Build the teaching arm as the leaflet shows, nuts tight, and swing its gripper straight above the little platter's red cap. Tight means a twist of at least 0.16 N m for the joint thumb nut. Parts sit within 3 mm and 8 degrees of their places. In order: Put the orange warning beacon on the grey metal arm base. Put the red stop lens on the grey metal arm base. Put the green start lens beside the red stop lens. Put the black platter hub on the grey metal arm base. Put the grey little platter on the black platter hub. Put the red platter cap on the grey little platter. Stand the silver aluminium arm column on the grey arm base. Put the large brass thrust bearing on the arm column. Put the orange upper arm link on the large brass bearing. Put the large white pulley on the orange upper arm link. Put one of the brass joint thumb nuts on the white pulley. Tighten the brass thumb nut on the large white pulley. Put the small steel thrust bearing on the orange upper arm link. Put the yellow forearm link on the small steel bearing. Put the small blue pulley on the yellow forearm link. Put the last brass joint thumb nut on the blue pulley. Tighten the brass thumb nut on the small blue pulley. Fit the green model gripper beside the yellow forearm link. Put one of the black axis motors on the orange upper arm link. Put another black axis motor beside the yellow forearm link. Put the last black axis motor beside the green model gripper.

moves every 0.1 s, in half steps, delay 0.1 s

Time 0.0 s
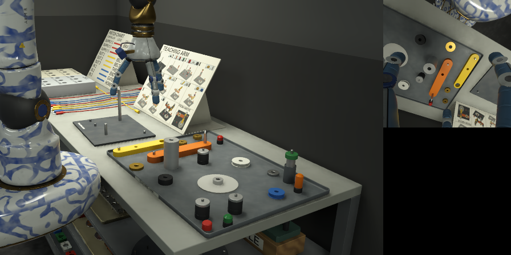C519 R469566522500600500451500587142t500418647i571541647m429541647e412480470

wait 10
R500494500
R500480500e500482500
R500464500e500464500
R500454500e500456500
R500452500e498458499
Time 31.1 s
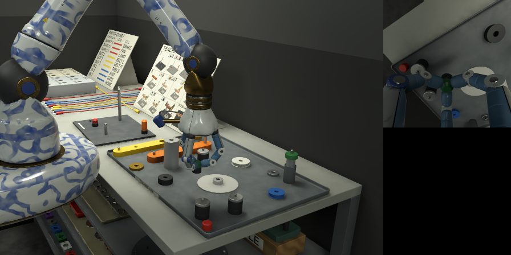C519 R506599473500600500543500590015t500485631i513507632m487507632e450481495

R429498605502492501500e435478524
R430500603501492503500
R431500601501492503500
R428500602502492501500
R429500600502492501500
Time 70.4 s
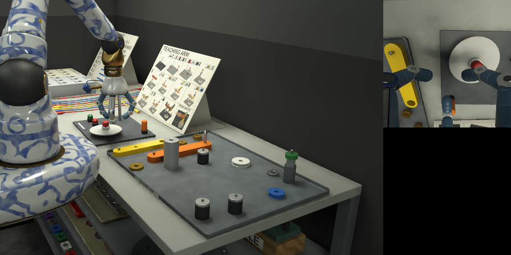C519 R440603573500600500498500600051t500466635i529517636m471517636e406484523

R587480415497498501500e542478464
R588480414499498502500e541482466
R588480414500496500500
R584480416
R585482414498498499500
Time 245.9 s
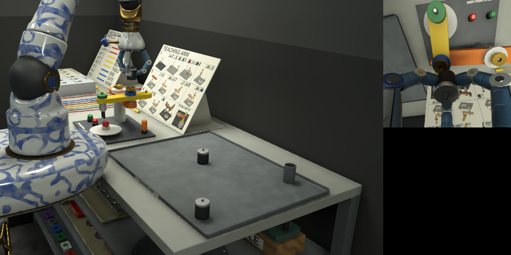C519 R448570602500600499512501599028t500477632i519510632m482510632e429481528

R440476602
R440486602502504501500
R442512598502504501500
R450542589501504498500
R468564558503504499500
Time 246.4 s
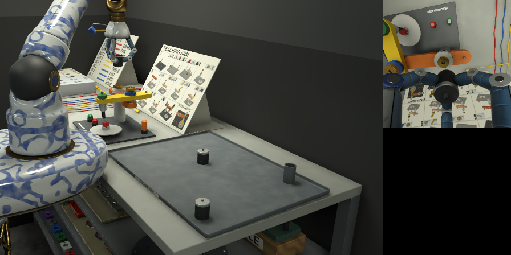C519 R432566629499600499516502599028t500477632i519510632m482510632e424500549

R486572526
R499554506
R502536501
R502518501500500500500
hold
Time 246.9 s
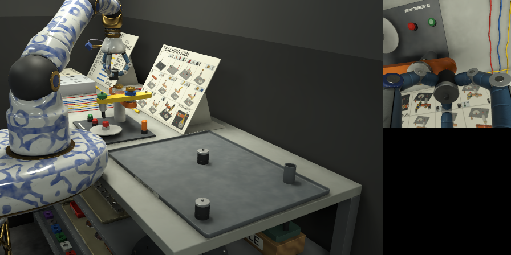C519 R427580637500600499518501598028t500477632i519510632m482510632e422511557

R501500498
hold
hold
hold
R500504500502500501500
R500508500503500499500
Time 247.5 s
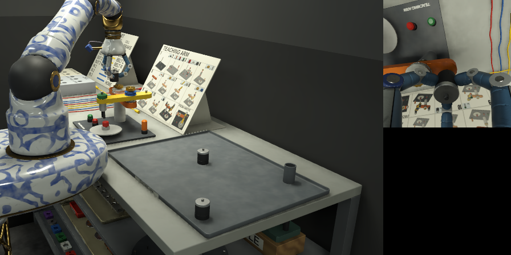C519 R427582637500600499518501598028t500477632i519510632m482510632e422512557

R502510501503500499500
R500510500
R500510500502500501500
R500510500
R500510500
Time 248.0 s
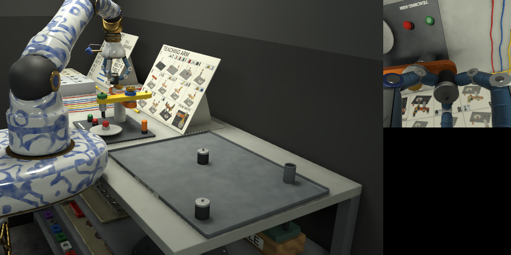C519 R427585638500600500518500598028t500477632i519510632m482510632e422511557

R500510500
R500510500
R500510500
R500510500
R500510500
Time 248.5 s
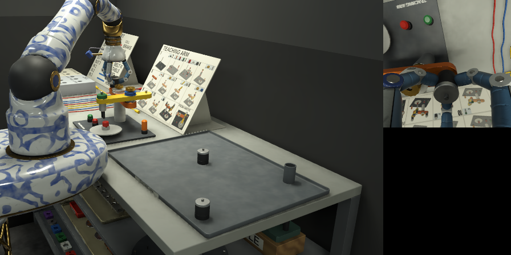C519 R427588638500600501518499598028t500477632i519510632m482510632e422511557

R500510500
R500514500
R500516500500500500500
R501520498
R501522498
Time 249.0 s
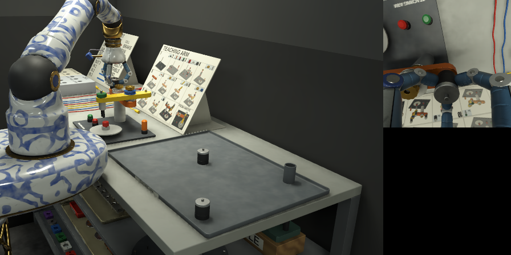C519 R427589638500600502518498598028t500477631i519510632m482510632e422512557

hold
hold
hold
hold
R502508501
R502500501t500509496i485492491m514492491
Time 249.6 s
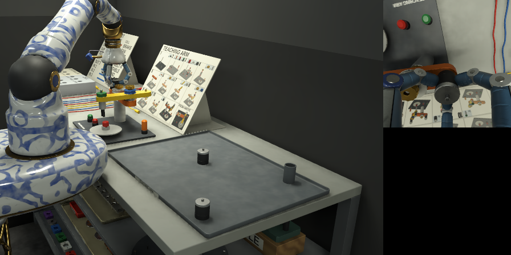C519 R427590638500600502518498598028t500477631i519510632m482511631e422512557

R500500500t500503498i494497497m505497497
R500498500t500500499i500501500m500501500
R500498500t500499499i501501500m499501500
Rt500499499i501501500m499501500
Rt500498500i502501500m499502500
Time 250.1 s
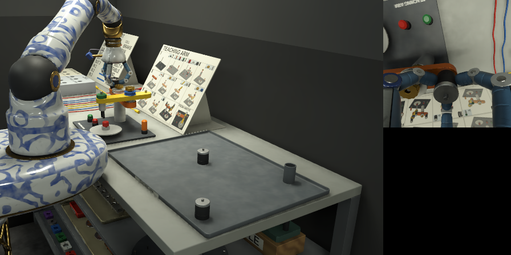C519 R427589638500600501518499598032t500474631i521511632m480511632e422512557

Rt500495500i505504500m495504500
Rt500494501i505504500m494504500
Rt500497501
R500498500t500500501
R500484500m499500501
R501468498
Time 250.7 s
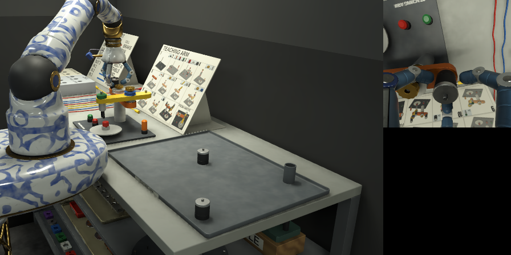C519 R427589638500600501518499598044t500469632i526515632m474515632e422512557

R502444496
R505428487
R520430454500498500500
R537442420500496500500
R549468397498494499500
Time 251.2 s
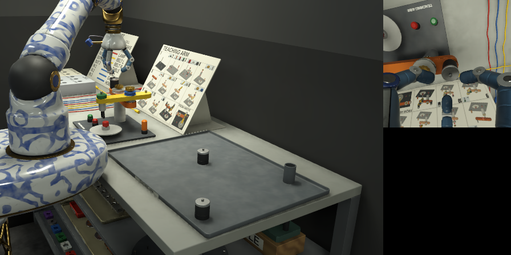C519 R429575634500600502518498598044t500470632i526515632m474515633e423503552

R552496387
R553512385497496501500
R553518385497494501500
R554522384
R553522385497496501500
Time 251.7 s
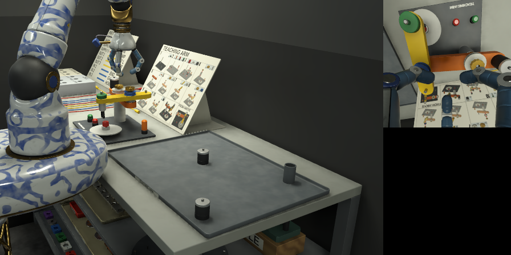C519 R441572608500600502514498599044t500470632i526515632m474515633e428481529

R554522384497494501500
R553522385
R552522387498496499500
R552522387498496499500
R553522385497496501500
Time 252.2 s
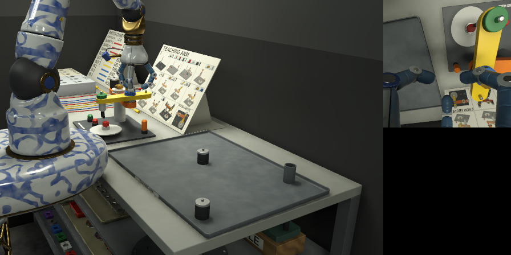C519 R457579574500600502509498600044t500470632i526515632m474515633e428472510

R553522385496494500500
R552522387
R553522385498496499500
R553522385498496499500
R553522385498496499500
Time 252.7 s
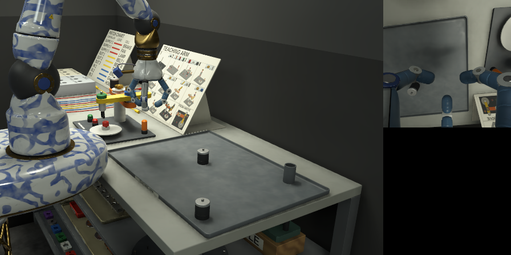C519 R471585543500600502504498600044t500470632i526515632m474515633e428469498

R552520387498494499500
R553520385
R553522385496496498500
R555522386496496500500
R556522385497496501500
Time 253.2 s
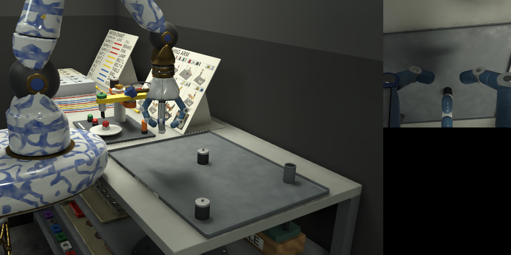C519 R484591512500600502500498600044t500470632i526515632m474515633e432469492

R554522384498496499500
R553522385496494498500
R553522385496494498500e554522480
R555524386498496499500e559526475
R554526388498496499500
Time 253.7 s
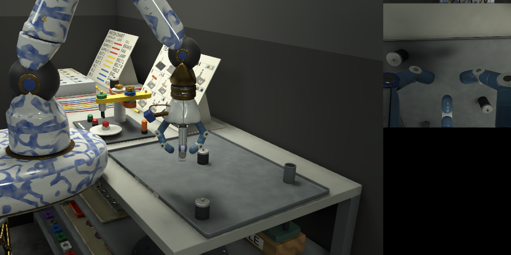C519 R498597481499600501495499600044t500470632i526515632m474515633e445473486

R545524404
R538524423498496499500
R526522448
R516518470
R507510488
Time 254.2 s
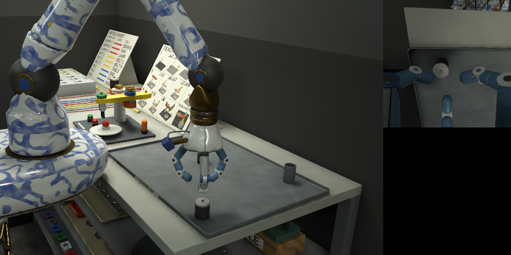C519 R509603459499600501492499600044t500470632i526515632m474515633e458481477

hold
R500500500
hold
R500502500
R500510500
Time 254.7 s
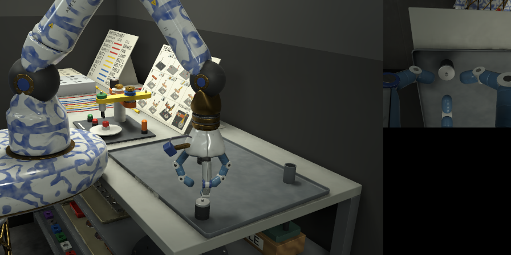C519 R510605456499600500492499600044t500470632i526515632m474515633e460482476

R500522500
R501536498
R503548499
R502544501
R499534502499500497500
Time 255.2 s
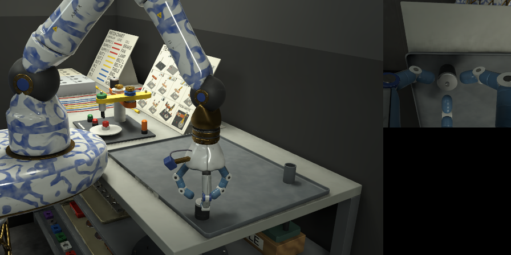C519 R510614456499600501492499600044t500470632i526515632m474515633e464485475

R498522499
R498514499t500504500i498499500m503499499
R500508500t500509500i493496500m508496499
R502506501t500512501i490494501m511494500
Rt500503500i495497500m504497500
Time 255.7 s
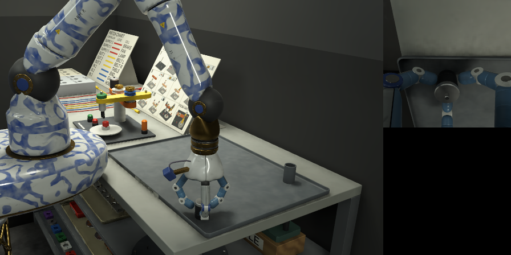C519 R510619456500600500492500600034t500476632i522513632m478513632e468488473

R500500500t500500498i497498497m503498497
Rt500505495i490495492m509494492
Rt500511492i484491487m516491487
R500496500t500512493
R498484504t500511494i485492490m515492490
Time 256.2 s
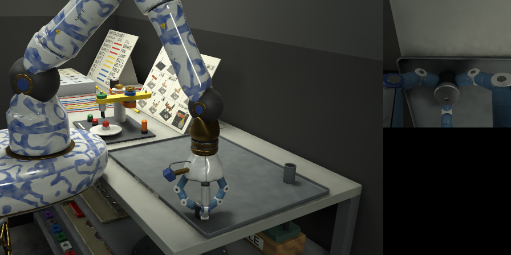C519 R510619456500600500492500600028t500478631i520511631m481511631e468489473

R496472511
R488466534
R478466561499502502500
R471466587
R466466604
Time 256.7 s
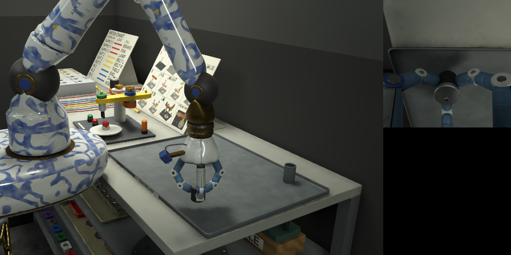C519 R507611466500600499493501600028t500478631i520511631m481511631e462483479

R463466614
R461466618502502501500
R459468617
R460468615502502501500e448480545
R461468618
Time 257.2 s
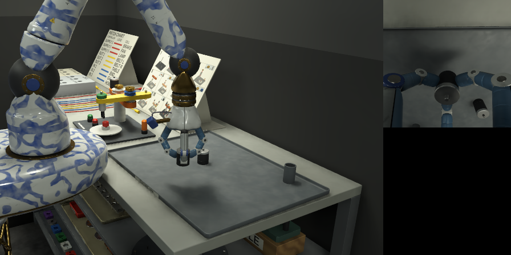C519 R498603493500600499494501600028t500478631i520511631m481511631e448475492

R461468618
R461468618502502501500
R461466618
R461466618
R462468616
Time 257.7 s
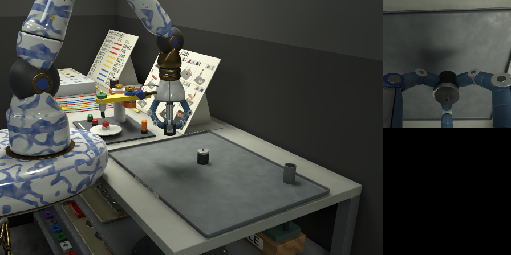C519 R486593528501600499496501600028t500478631i520511631m481511631e437472501

R462470616501502503500
R463470614
R462468616
R459468617502502501500
R459468617
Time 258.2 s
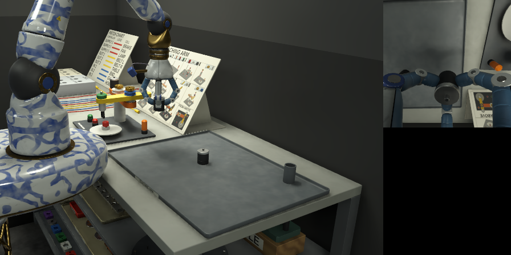C519 R476585560500600499497501600028t500478631i520511631m481511631e433474510

R460470615
R462470616
R463470614503502499500
R467478598t500511493i486491490
R472486580
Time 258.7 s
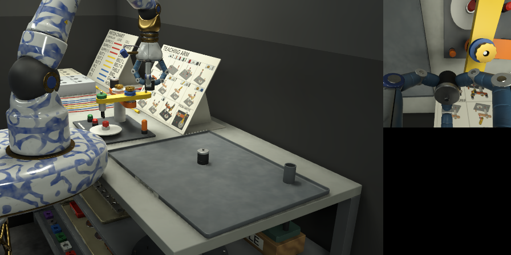C519 R466577591500600499499501600028t500478631i520511631m481511631e432480524

R481496556e493524537
R488504534
R494504515
hold
hold
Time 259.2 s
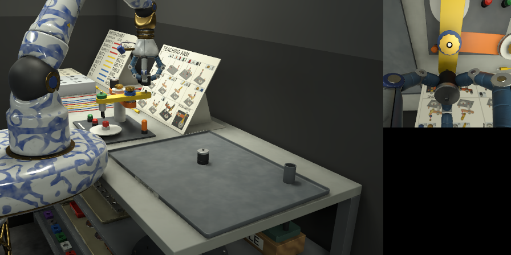C519 R462577602500600499499501600028t500478631i520511631m481511631e431485532

R500500500
R501504498501500498500
R499508497
R499510497501500498500
R499510497502500496500
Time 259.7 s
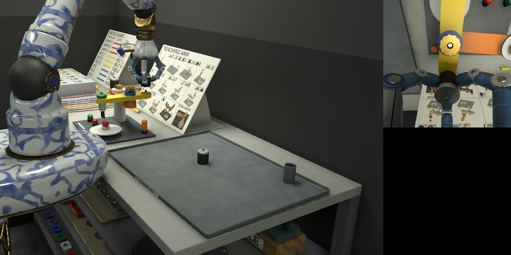C519 R462578601501600500499500600028t500478631i520511631m481511631e431485532

R499510497502500496500
R499510497
R500510500
R502510501
R500510500
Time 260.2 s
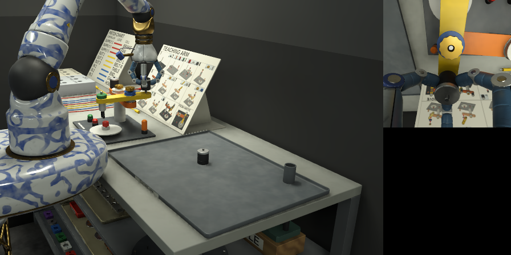C519 R462581601502600501499499600028t500478631i520511631m481511631e430485532

R500510500
R500510500
R500512500
R500512500
R500512500
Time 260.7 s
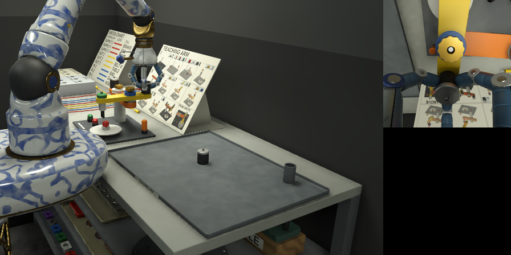C519 R462584601502600501499499600028t500478631i520511631m481511631e431486533

R500512500
R500514500
R500518500
R500520500i486490492
hold
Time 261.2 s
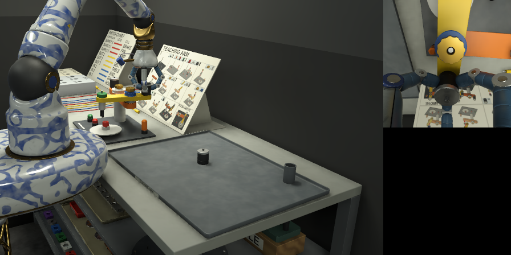C519 R462586601502600501499499600029t500478630i520511629m480511630e431486534

Ri485491492m516491490
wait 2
R498504499
R498492499t500508497i488493494m512493493
R499490502t500503499i496497498m505497498
R500492500t500500499i500500499m500501500
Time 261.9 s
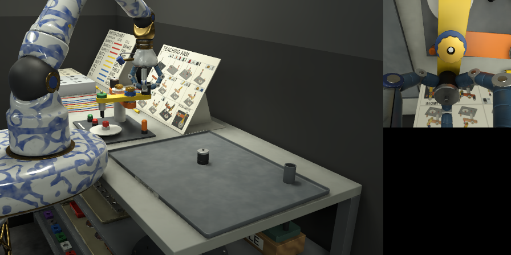C519 R462585601502600501499499600029t500478630i520511630m481511631e431486534

Rt500499499i501501499m499501500
Rt500498499i501501499m498501500
R500498500t500497500i501501500m498501500
Rt500496501i502502500m497501500
Rt500498500
Rt500498500m498501500
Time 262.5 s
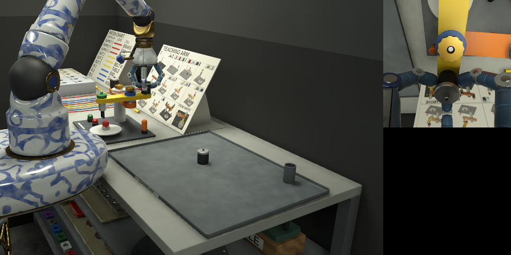C519 R462584601502600501499499600035t500474630i522513630m478512631e431486533

R500498500t500498501i501501502m498502501
R500486500i502501502m498502501
R501468498t500498502
R504450493m499501501
R512444482i501500501
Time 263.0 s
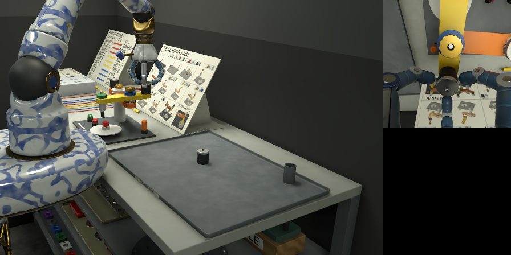C519 R462579601502600501499499600042t500471632i525515632m475514632e431485532

R536468451
R559500421499498502500
R571522407
R572532405497498501500
R569538408497496501500
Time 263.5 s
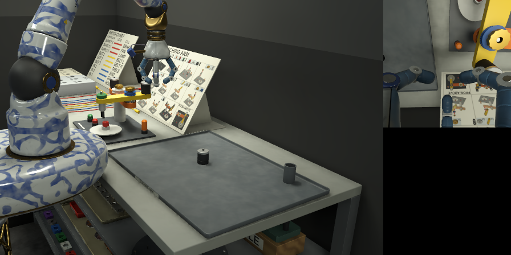C519 R475577584502600501498499600043t500470633i526515632m475515632e433479522

R569540408
R569540408
R569540408498498499500
R568540409497496501500
R568540409
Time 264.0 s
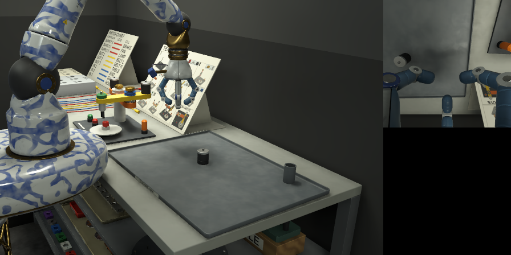C519 R493588558501600500495500600043t500470633i526515632m475515632e441478515

R568542409500498500500e541512488
R564548412500498500500
R553546428498498499500
R540544444498498499500
R524538465
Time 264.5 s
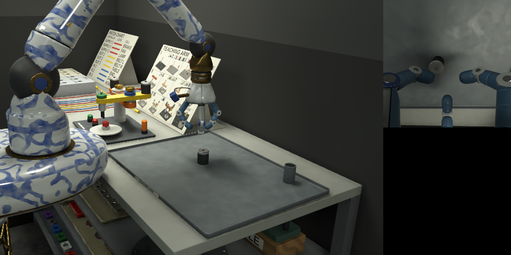C519 R509600536500600500493500600043t500470633i526515632m475515632e453483511

R513528484
R506514494
hold
hold
hold
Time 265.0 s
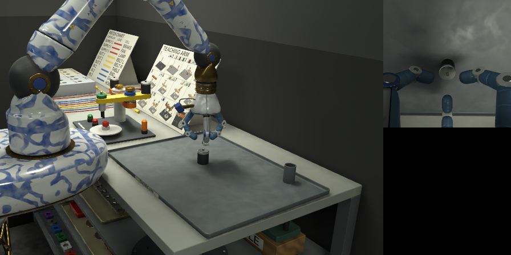C519 R512605532500600500492500600043t500470633i526515632m475515632e458486510

hold
hold
R500510500
R500522500
R500538500
R500548500
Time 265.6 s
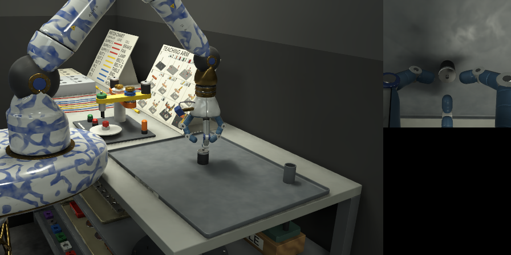C519 R512607533500600500492500600043t500470633i526515632m475515632e459487511

R500544500
R500534500
R498522499
R498514499t500504500i498499500m502499500
R500508500t500509500i493496500m507496500
